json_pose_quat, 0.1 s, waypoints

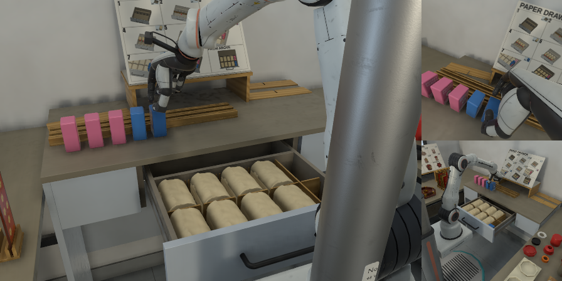R 718 175 223, 5 33 -94, 100 0 5, 28, tips 23 33 155, 23 101 157, 9 64 89, -14 61 80, -31 59 72. Base. Camera -231 335 583, 85 -30 -44, -34 -94 -1
{"arm": {"position": [0.718, 0.175, 0.223], "rotation": [0.099, -0.693, -0.701, -0.137], "gripper": 0.028, "thumb": [0.023, 0.033, 0.155], "index": [0.023, 0.101, 0.157], "middle": [0.009, 0.064, 0.089], "ring": [-0.014, 0.061, 0.080], "little": [-0.031, 0.059, 0.072]}, "base": [0.000, 0.000, 0.000]}

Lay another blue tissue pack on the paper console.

{"arm": {"position": [0.718, 0.175, 0.228], "gripper": 0.031, "thumb": [0.023, 0.031, 0.155], "index": [0.023, 0.103, 0.159], "little": [-0.030, 0.059, 0.073]}}
